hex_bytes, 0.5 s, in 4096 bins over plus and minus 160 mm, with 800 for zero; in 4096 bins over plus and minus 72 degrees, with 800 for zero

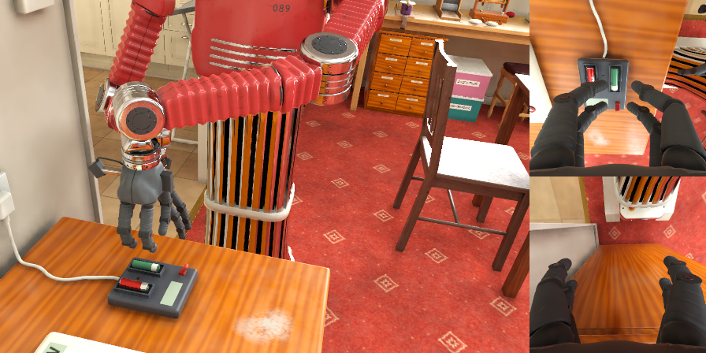R -207 674 854, 0 100 0, 98 0 -20, 126, tips 18 -74 147, 18 74 147, -18 74 147, -18 -74 147. L -167 524 633, 0 100 0, 18 0 98, 33, tips 18 27 148, 18 -23 148, -18 -23 148, -18 22 148. Camera 1410, 4 52 85, 100 -8 0

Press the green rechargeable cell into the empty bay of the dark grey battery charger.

8008008008008008000008008008008008008008008008008008008006BFA0B5DE8008008005FE8008567F28007C67F78007C87F780083B7F6
